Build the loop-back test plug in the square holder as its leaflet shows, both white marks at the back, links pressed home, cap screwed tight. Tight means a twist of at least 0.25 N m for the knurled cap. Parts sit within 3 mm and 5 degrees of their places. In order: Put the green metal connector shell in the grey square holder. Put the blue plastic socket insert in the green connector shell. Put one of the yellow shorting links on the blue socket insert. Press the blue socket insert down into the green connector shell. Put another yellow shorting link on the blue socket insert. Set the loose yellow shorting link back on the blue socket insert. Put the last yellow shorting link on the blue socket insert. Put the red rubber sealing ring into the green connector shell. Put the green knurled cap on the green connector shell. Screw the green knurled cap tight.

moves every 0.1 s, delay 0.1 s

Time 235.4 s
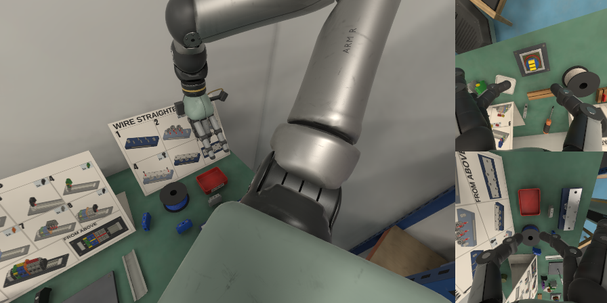C543 R476582353500600500559500419027t500477645i523602629m500521647r477602629e549492337 L328606192502600503404503474066t500542641i523398629m500458643r477402633e388524151 E437543

Lr500496496
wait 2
B500500501
B500500506
Lr500496496 B500500513
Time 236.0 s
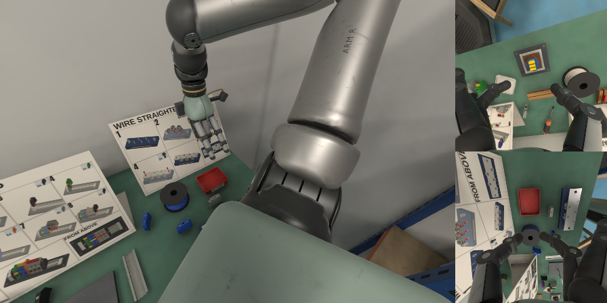C543 R476582353500600500559500419027t500477645i523602629m500521647r477602629e549492337 L329607193502600503404503473066t500542641i523398629m500458643r477403634e388524151 E437543

B500500521
B500500528
B500500534
Lr500496497 B500500540
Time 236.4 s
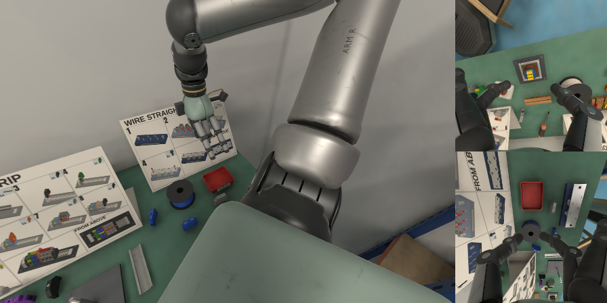C543 R476582353500600500559500419027t500477645i523602629m500521647r477602629e549492337 L329607193502600503404503473066t500542641i523398629m500458643r477403634e388524151 E437543

B500500547
B500500552
Lr500496496 B500500558
B500500563
